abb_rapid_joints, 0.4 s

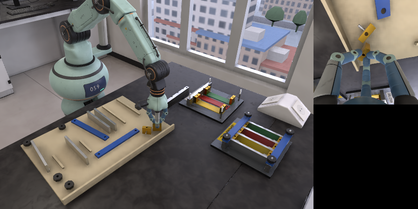R joints 3 48 83 -1 44 -133, 589 -35 49, 2 -2 -100, -66 75 -3, 9, tips 0 -18 147, 8 6 145, -7 6 146. Torso joints 322. Base. Camera 1130 -659 733, -54 61 -58, 75 66 0
MoveAbsJ [2.9,48.4,82.9,-1.3,43.6,-133.1], vmax, fine, tool0;
g_MoveTo 8.9;
Set_thumb [0.0,-18.4,146.8];
Set_index [7.5,6.3,144.9];
Set_middle [-6.7,6.2,145.5];
Set_torso [321.5];
Set_base [0.0,0.0,0.0];

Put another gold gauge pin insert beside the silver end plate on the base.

MoveAbsJ [2.8,47.0,83.1,-1.3,44.8,-133.1], vmax, fine, tool0;
g_MoveTo 0.0;
Set_thumb [0.0,-8.4,142.6];
Set_index [0.6,0.2,141.0];
Set_middle [1.3,-0.9,140.6];
